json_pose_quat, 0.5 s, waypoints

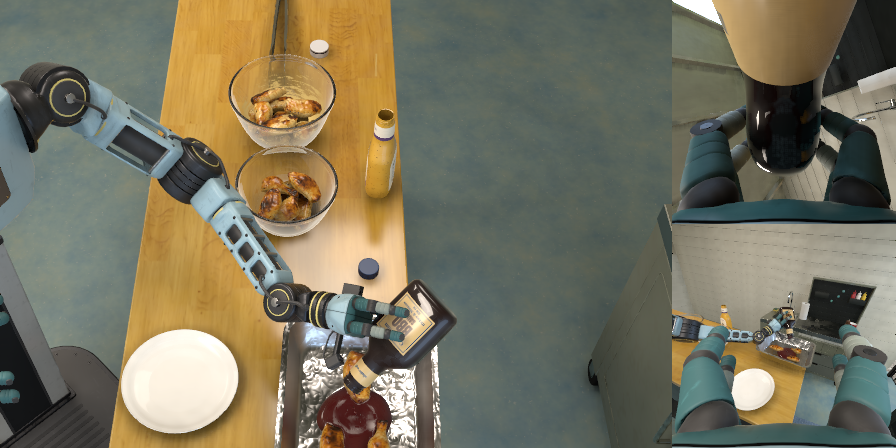R 418 -81 405, 44 90 -7, 90 -42 13, 112, tips 19 -66 131, 19 66 131, -19 66 131, -19 -66 131. L 697 409 219, 89 31 35, 11 60 -80, 44, tips 19 30 130, 19 -30 131, -19 -30 131, -19 29 131. Camera 1116 -213 1438, -41 45 -79, 71 70 3
{"right": {"position": [0.418, -0.081, 0.405], "rotation": [0.321, -0.593, -0.429, -0.600], "gripper": 0.112, "thumb": [0.019, -0.066, 0.131], "index": [0.019, 0.066, 0.131], "middle": [-0.019, 0.066, 0.131], "ring": [-0.019, -0.066, 0.131]}, "left": {"position": [0.697, 0.409, 0.219], "rotation": [0.774, -0.356, 0.446, -0.275], "gripper": 0.044, "thumb": [0.019, 0.030, 0.130], "index": [0.019, -0.030, 0.131], "middle": [-0.019, -0.030, 0.131], "ring": [-0.019, 0.029, 0.131]}}

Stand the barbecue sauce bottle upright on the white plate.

{"right": {"rotation": [0.321, -0.593, -0.429, -0.601]}, "left": {"position": [0.701, 0.432, 0.187], "rotation": [0.693, -0.484, 0.418, -0.333], "gripper": 0.029, "thumb": [0.019, 0.002, 0.120], "index": [0.019, 0.011, 0.112], "middle": [-0.019, 0.011, 0.112], "ring": [-0.019, -0.011, 0.113]}}
